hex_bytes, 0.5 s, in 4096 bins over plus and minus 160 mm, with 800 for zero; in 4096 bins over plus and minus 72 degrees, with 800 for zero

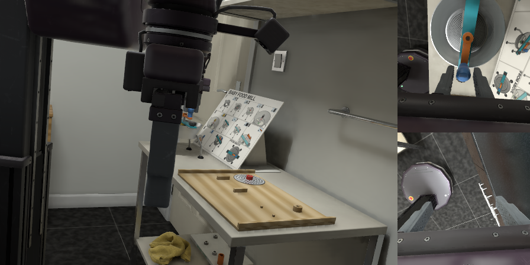R -22 110 357, 0 100 0, 3 0 -100, 110. L -7 172 1387, 0 100 0, 90 0 43, 33. Base. Camera 360, 2 18 98, 99 -13 0

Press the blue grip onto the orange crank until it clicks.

8027FB7FF8008008000007916E16247F97F7800B36800800800
